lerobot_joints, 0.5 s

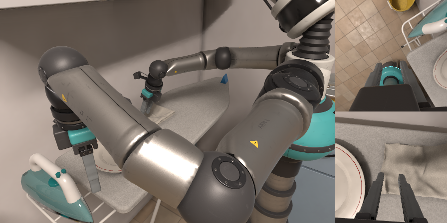R joints 81 8 -87 69 -119 78 63, 552 27 952, 38 0 -92, 0 -100 0, 29. L joints 106 92 -85 98 92 -111 70, 292 472 1098, 1 0 -100, 90 -45 0, 36. Torso joints 278. Camera -26 641 1435, 52 -70 -50, -81 -58 -3
{"right_j1.pos": 80.7, "right_j2.pos": 8.3, "right_j3.pos": -86.6, "right_j4.pos": 69.0, "right_j5.pos": -119.2, "right_j6.pos": 77.8, "right_j7.pos": 63.1, "right_grip.pos": 36, "left_j1.pos": 106.2, "left_j2.pos": 91.5, "left_j3.pos": -84.9, "left_j4.pos": 97.5, "left_j5.pos": 92.2, "left_j6.pos": -110.9, "left_j7.pos": 69.9, "left_grip.pos": 45, "t1.pos": 277.9}

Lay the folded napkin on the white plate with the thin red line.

{"right_j1.pos": 80.7, "right_j2.pos": 17.1, "right_j3.pos": -82.4, "right_j4.pos": 60.3, "right_j5.pos": -107.3, "right_j6.pos": 80.7, "right_j7.pos": 44.4, "right_grip.pos": 48, "left_j1.pos": 106.2, "left_j2.pos": 91.5, "left_j3.pos": -84.9, "left_j4.pos": 97.5, "left_j5.pos": 92.2, "left_j6.pos": -110.9, "left_j7.pos": 69.9, "left_grip.pos": 45, "t1.pos": 277.9}
